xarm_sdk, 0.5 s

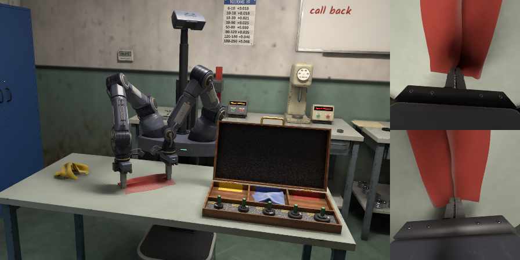R 559 -137 16, 2 2 -100, 74 67 3, 2. L 405 36 17, 3 2 -100, -74 -67 -3, 2. Base. Camera 1863 431 636, -95 -18 -24, -19 98 3
right.set_servo_cartesian([559.4, -136.7, 15.6, 178.3, 0.2, 131.9])
right.set_gripper_position(16)
left.set_servo_cartesian([405.4, 36.0, 16.9, -178.2, -0.2, -48.2])
left.set_gripper_position(15)
base.move(0.0, 0.0, 0.0)

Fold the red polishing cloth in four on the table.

right.set_servo_cartesian([559.3, -137.4, 12.0, 179.8, 0.2, 131.9])
right.set_gripper_position(1)
left.set_servo_cartesian([404.4, 36.4, 11.4, -180.2, -0.1, -48.2])
left.set_gripper_position(0)
base.move(-0.1, -0.1, 0.0)
